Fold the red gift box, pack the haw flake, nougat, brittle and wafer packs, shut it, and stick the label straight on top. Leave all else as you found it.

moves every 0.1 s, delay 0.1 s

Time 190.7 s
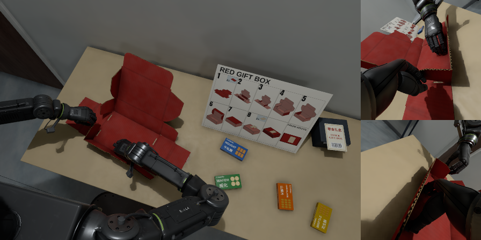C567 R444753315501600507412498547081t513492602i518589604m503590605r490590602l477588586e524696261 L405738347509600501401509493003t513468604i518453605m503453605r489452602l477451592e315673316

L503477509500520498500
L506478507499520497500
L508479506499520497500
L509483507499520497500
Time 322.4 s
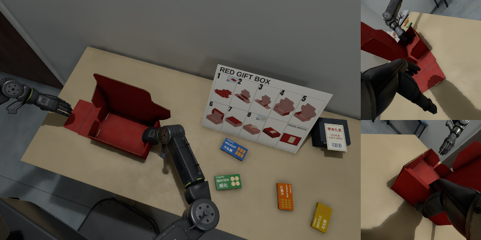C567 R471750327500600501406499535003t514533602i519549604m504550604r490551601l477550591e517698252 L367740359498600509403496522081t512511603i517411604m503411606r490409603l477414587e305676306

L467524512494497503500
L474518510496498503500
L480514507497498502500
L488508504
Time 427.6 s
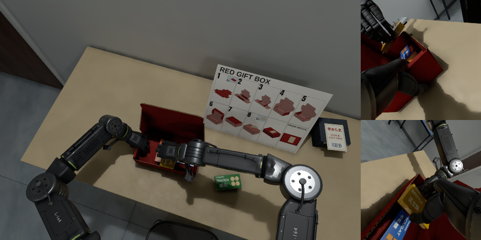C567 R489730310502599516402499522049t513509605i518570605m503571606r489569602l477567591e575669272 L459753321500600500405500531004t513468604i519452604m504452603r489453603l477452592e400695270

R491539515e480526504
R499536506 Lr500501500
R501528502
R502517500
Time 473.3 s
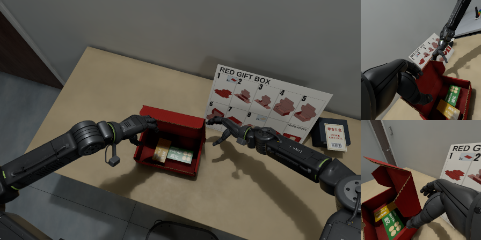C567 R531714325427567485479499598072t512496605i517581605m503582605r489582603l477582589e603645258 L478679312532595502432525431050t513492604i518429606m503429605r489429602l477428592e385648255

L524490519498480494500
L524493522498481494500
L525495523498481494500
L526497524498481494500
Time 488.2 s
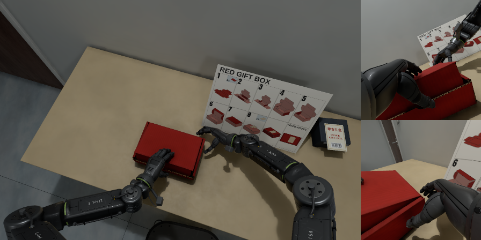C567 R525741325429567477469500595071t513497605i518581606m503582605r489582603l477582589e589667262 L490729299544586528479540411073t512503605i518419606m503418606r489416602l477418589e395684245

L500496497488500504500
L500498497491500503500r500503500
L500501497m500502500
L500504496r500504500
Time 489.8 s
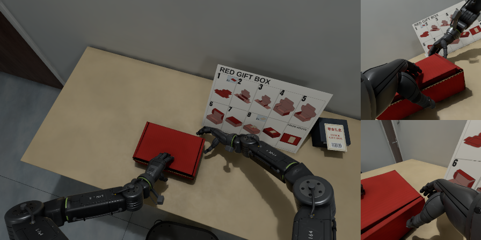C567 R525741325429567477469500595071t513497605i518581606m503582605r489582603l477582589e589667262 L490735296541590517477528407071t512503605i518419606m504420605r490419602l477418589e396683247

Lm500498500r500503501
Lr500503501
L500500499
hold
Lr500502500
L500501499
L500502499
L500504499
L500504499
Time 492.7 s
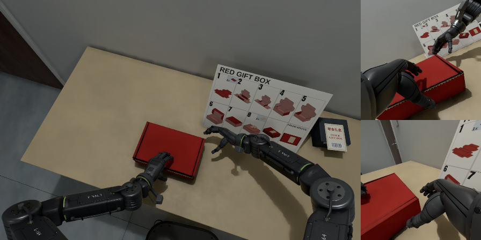C567 R536732322430568479470499595071t513497605i518581606m503582605r489582603l477582589e603657256 L489730297540590516475528407072t512503605i518419606m504418605r489419602l477418589e394679249

R548471477506503498500 L493474514501509505500
R548472477506503498500 L493476515501511505500
R548472476506503498500 L493478515501511505500
R548473476506504497500 L492479515501511505500
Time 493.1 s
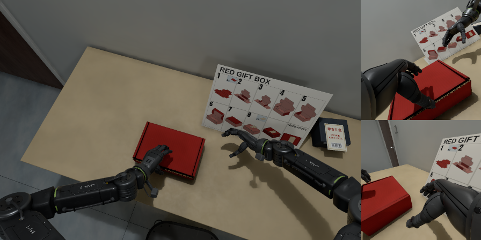C567 R552722315431571487474492596071t513497605i518581606m503582605r489582603l477582589e617649244 L487721302536592513463527411072t512503605i518419606m504418605r489418602l477418589e391671253

R549473476507505497500 L492480515501511505500
R551475478508506496500 L492480515501511505500
R552478480511507495500 L492481515501511505500
R553480482513508494500 L492481516501511505500
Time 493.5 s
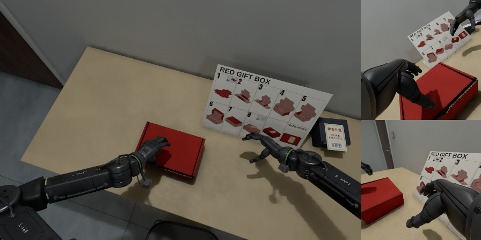C567 R569714308434575498480485597071t513497605i518581606m503582605r489582603l477582589e627644228 L484715307532594509450525417072t512503605i518419606m504418605r489418602l477418589e390663256

R554482484514509494500 L492480515501511505500
R554484484515510493500 L492480515502511505500
R555484484516510493500 L492480515502511505500
R555484484516511493500 L492480516501511505500
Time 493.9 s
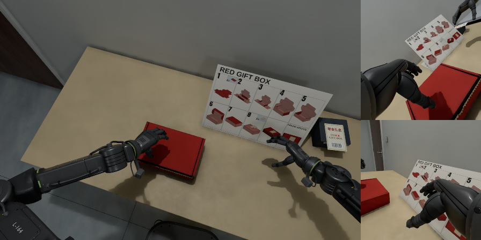C567 R587708303440578518489470595071t513497605i518581606m503582605r489582603l477582589e632645210 L482708312527596506438523424072t512503605i518419606m504418605r489418602l477418589e389657259

R555484485516511493500 L492480515501511505500
R555486486516511492500 L492480515501511505500
R555488487517511492500 L492481515501511505500
R556490489517511492500 L493481515501511505500e504489509
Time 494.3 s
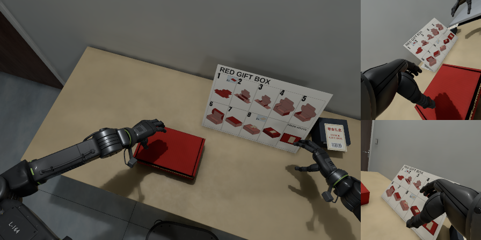C567 R607703299451577540497453588071t513497605i518581606m503582605r489582603l477582589e633646196 L479702318522597504428519433072t512503605i518419606m504418605r489418602l477418589e390653261

R556493492517511492500 L493481515501511505500
R557495495517511492500 L492480515501511505500
R557497497517512492500 L492481514501511505500
R556498498517512492500 L492480514501511505500
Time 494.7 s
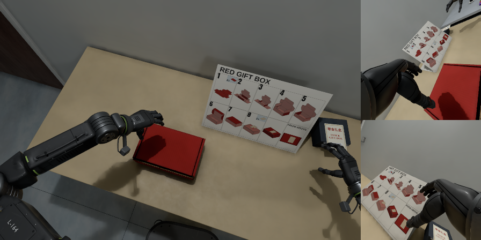C567 R626701298464571560503436577071t513497605i518581606m503582605r489582603l477582589e633646193 L476695323517599503419515444072t512503605i518419606m504418605r489418602l477418589e391650264

R556498498517512492500 L492480515501511505500
R554499498516511492500 L492481515501510505500
R548499499515510493500 L492484513501509504500
R540500500512509494500 L494486511501508504500
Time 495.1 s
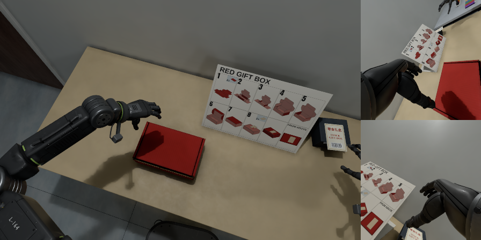C567 R646700298479560577506422563071t513497605i518581606m503582605r489582603l477582589e632649196 L474689328511599502412511455072t512503605i518419606m504418605r489418602l477418589e394649268

R530500500510507496500 L495489508501506503500
R519500500506505497500 L496492505501505502500
R510499500 L497495502
R503499500501501499500
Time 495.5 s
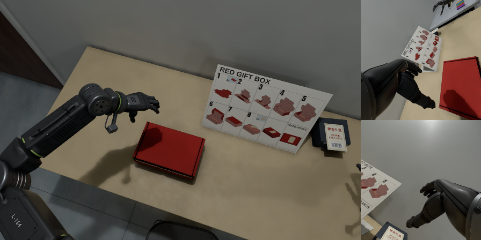C567 R657700298488552584506416553071t513497605i518581606m503582605r489582603l477582589e632653200 L472685331508600502408508461072t512503605i518419606m504418605r489418602l477418589e395648270

hold
hold
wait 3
R498499500 L499500499
L498500499
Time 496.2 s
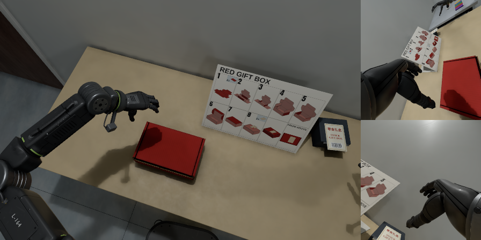C567 R657700298488552585506415553071t513497605i518581606m503582605r489582603l477582589e632653200 L472685332508600502408508462072t512503605i518419606m504418605r489418602l477418589e395648270

hold
hold
hold
L499500499
R499502499e501502502 L499503499e501502501
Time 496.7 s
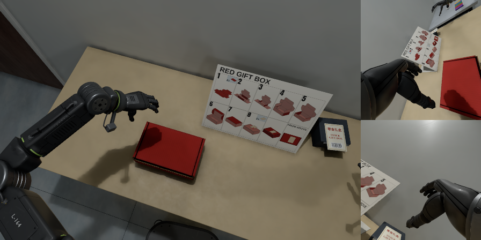C567 R657700299488552585506415553071t513497605i518581606m503582605r489582603l477582589e632653200 L472685332508600502408508462072t512503605i518419606m504418605r489418602l477418589e395648269

R499508499e501508502 L499509499e501508501
R499516499e500516502 L499516500e501517501
R499523499e499523503 L500524500e501522501
R499526499e499525504 L500527499e501524501
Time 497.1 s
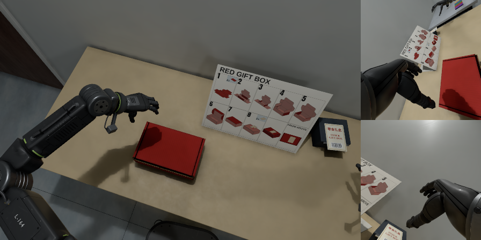C567 R657704299488552585506415553071t513497605i518581606m503582605r489582603l477582589e632657200 L472690332508600502408508462072t512503605i518419606m504418605r489418602l477418589e395653270

R499526499e500525504 L499526499e501524501
R499526499e500526502 L499526499e500526500
R499525499e500527501 L499525499e500527501
R499526499e500529501 L499527499e501528501
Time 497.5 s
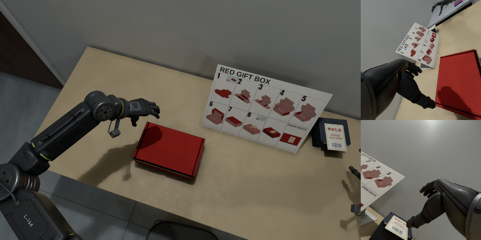C567 R657714299488552585506415553071t513497605i518581606m503582605r489582603l477582589e632666201 L472700332508600502408508462072t512503605i518419606m504418605r489418602l477418589e395661270

R499525499e500527501 L499525499e501526501
R499525499e500527501 L499525499e501526501
R499525499e500527502 L499525499e501526501
R499524499e500526502 L499525499e501525501
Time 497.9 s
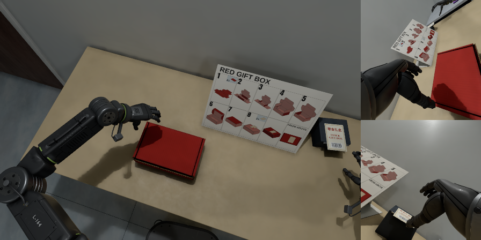C567 R657723299488552585506415553071t513497605i518581606m503582605r489582603l477582589e632675201 L472708332508600502408508462072t512503605i518419606m504418605r489418602l477418589e395670270

R499522499e500524502 L500523499e501524501
R499520499e500522501 L500521499e501522501
R500519499e500522501 L499520499e501521501
R500519499e500521501 L499519499e500520501
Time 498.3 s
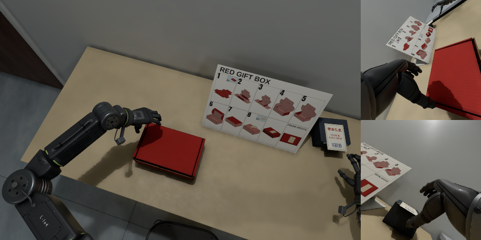C567 R657730298488552585506415553071t513497605i518581606m503582605r489582603l477582589e632682201 L472716332508600502408508462072t512503605i518419606m504418605r489418602l477418589e395678270

R500515499e501520499 L499516499e500521501
R499509500e501514498
hold
hold
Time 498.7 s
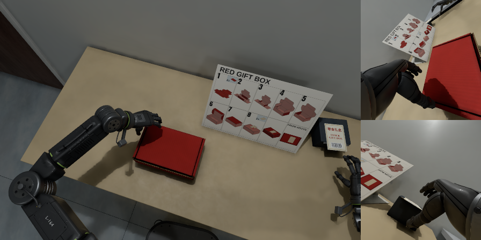C567 R657735299488552585506415553071t513497605i518581606m503582605r489582603l477582589e632688200 L472720332508600502408508462072t512503605i518419606m504418605r489418602l477418589e395683270

hold
hold
R499500502t500501500i500499500m500498500r500499500
R499500506t500507500i500493500m500493500r500493500l500496502
R500501511t500511500i500489500m500489500r500489500l500492503
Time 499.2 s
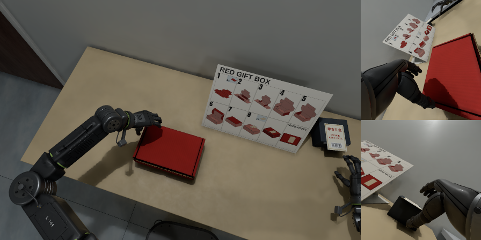C567 R657735299488552585506415553067t513499605i518579606m503580605r489580603l477581589e632688201 L472720332508600502408508462072t512503605i518419606m504418605r489418602l477418589e395683270

R500502515t500510500i500489500m500488500r500489500l500491503
R500503517t500510500i500490500m500488500r500489500l500490501
R500503518501499499500t500510500i500490500m500493500r500490500l500489500
R500503518i500495500m500495500r500495500l500496500
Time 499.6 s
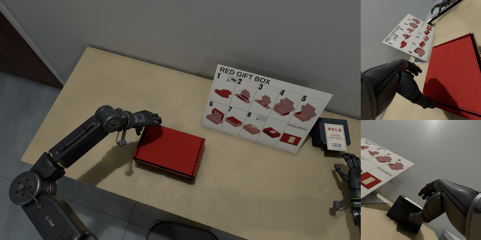C567 R657736305488552585506415553041t513512605i518566606m503565606r489566603l477568592e631691206 L472720332508600502408508462072t512503605i518419606m504418605r489418602l477418589e395683270

R500502519t500503500i500496500m500496500r500496500l500496500
R500501518500500500500t500499500m500499500
R501500518t500504499i500496499m500498499
R501500516t500502500i500499500m500499500
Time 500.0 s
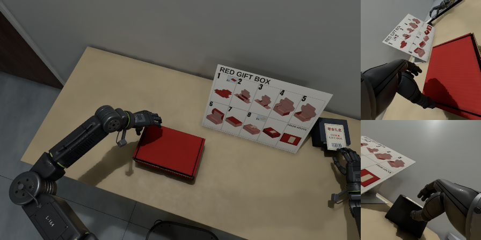C567 R658737311487552585505415553034t513515605i518561606m503563605r489562603l477564592e629694213 L472720332508600502408508462072t512503605i518419606m504418605r489418602l477418589e395683270

R500500514
R500500510
R500500507i500501500
R500500504
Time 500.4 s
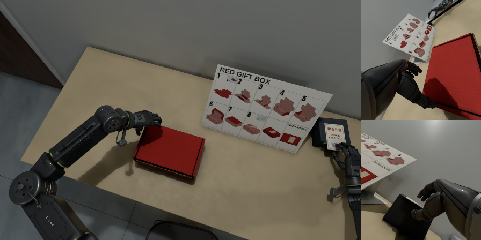C567 R658737316487552585505415553032t513517605i518561606m503562606r489562603l477564592e627695217 L472720332508600502408508462072t512503605i518419606m504418605r489418602l477418589e395683270

hold
hold
hold
Rt500504500i500496500m500497500r500496500l499498500
Rt500506500i500494500m500494500r500494500l499496500
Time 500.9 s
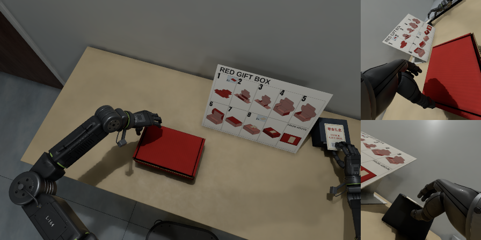C567 R658737316487552585505415553031t513518605i518561606m503561606r489561603l477564592e627696218 L472720332508600502408508462072t512503605i518419606m504418605r489418602l477418589e395683270

Rt500506500i500494500r500494500l500496500
Rt499506500i500494500m500494500r500494500l500495500
Rt499505500i500494500m500494500r500494500l500495500
Rt500506500i500494500m500494500r500494500l500495500
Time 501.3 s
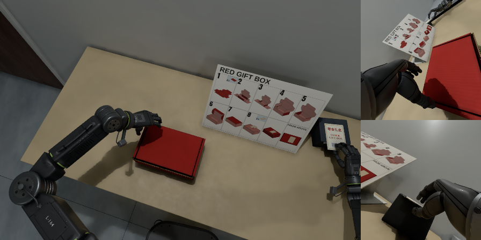C567 R658737316488552585505415553016t512525605i518553606m503554606r489554603l477558592e627696218 L472720332508600502408508462072t512503605i518419606m504418605r489418602l477418589e395683270

Rt500506500i500494500m500494500r500494499l500495500
Rt500506500i500494500m500494500r500494499l500495500
Rt500506500i500494500m500494500r500494500l500495500
Rt500506499i500493499m500494499r500495500l500494500
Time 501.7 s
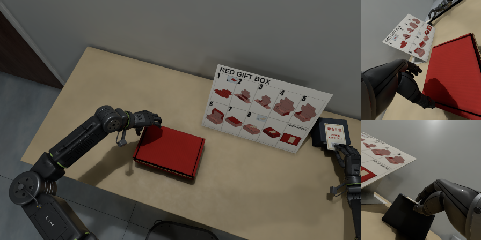C567 R658737316488552585505415553003t513531605i518546606m503548606r489547602l477552592e627696218 L472720332508600502408508462072t512503605i518419606m504418605r489418602l477418589e395683270

Ri500497499m500498499r500495500l500492500
Rt501510496i499497498m501497497r500497499l500492500
Rt501512495i499496498m501496497r501496498
Rt502514495i499494498m501495498l500496500
